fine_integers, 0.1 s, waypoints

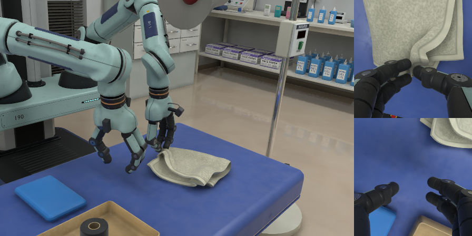R 721 -163 100, -8 19 -98, 93 38 -1, 50, tips 0 -37 176, 15 35 178, -15 36 178. L 670 49 59, -2 12 -99, 23 -97 -12, 1, tips 0 11 173, 15 -12 176, -15 -13 177. Camera 1395 -732 569, -60 71 -36, 74 66 7
72077,-16334,10026,-16524,-24585,-1616,5007,0,-3705,17614,1517,3540,17849,-1517,3564,17794,67031,4893,5894,-30013,-3488,72,83,0,1096,17292,1517,-1169,17560,-1517,-1305,17664

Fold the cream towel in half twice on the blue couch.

72998,-10649,8905,-17008,-24648,-1462,5068,0,-3707,17611,1517,3553,17845,-1517,3599,17796,70051,9060,7663,-32356,-3721,-266,0,0,-819,16379,1517,254,16942,-1517,446,16879
